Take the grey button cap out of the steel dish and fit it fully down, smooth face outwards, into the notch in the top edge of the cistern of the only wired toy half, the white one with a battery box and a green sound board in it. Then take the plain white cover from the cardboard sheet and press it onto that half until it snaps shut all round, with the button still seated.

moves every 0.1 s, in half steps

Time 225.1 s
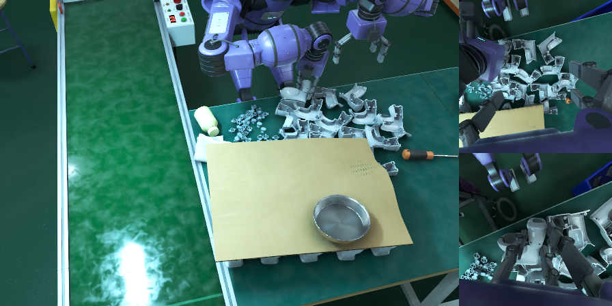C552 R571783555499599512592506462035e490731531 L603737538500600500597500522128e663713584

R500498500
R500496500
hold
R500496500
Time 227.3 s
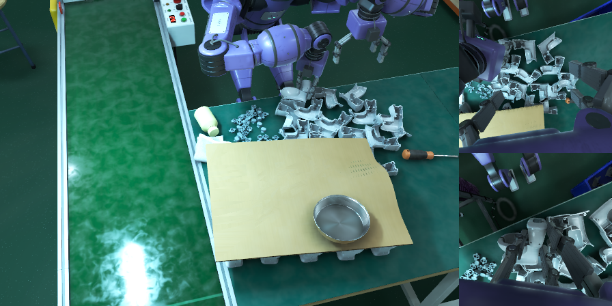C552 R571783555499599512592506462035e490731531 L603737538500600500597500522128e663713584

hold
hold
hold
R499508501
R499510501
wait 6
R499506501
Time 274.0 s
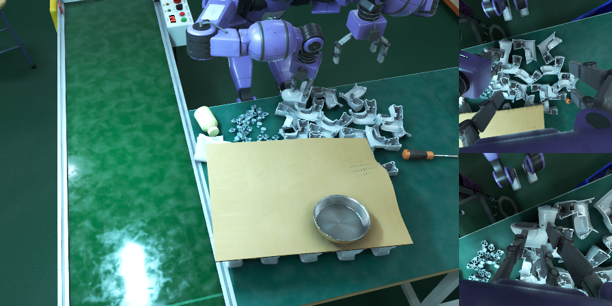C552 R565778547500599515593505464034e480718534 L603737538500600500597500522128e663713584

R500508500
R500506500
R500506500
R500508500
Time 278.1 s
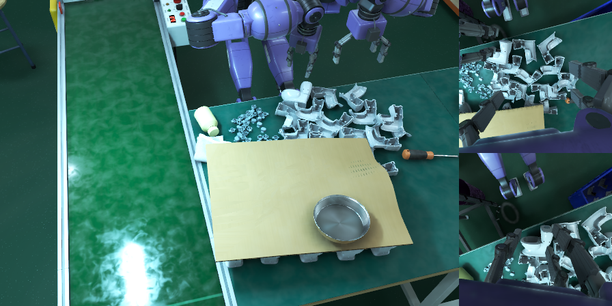C552 R564763563501599514593504464060e481709536 L603737538500600500597500522128e662713584

hold
hold
hold
hold
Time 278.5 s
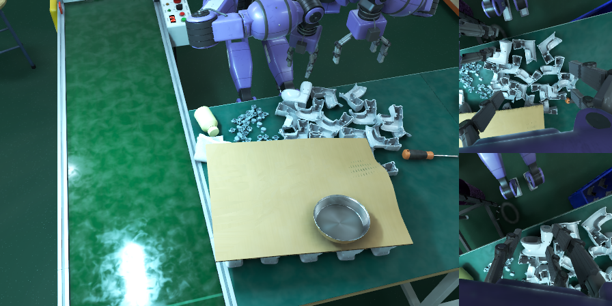C552 R564763563501599514593504464060e481709536 L603737538500600500597500522128e663713584

done
